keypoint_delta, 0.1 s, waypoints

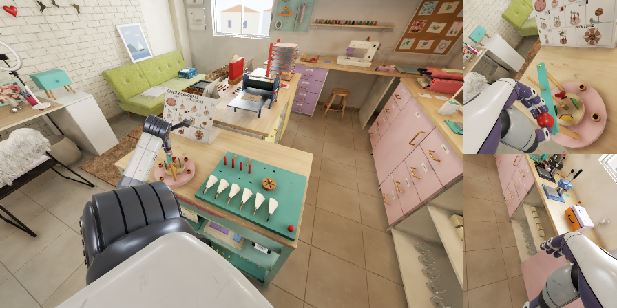R 446 296 104, 0 100 0, 93 0 38, 96, tips 15 -12 123, 21 106 124, 4 106 125, -13 107 122, -28 104 102. L -279 490 561, 0 100 4, 52 3 -85, 17, tips 15 -31 124, 24 -64 126, 6 -63 124, -10 -43 56, -22 -42 51. Head 51 42. Camera 718, 0 67 74, 100 0 0

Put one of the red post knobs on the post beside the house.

R500500500 L492500500492500511505501486t501488496i499508498m500505498r501500500l501501501 E495500
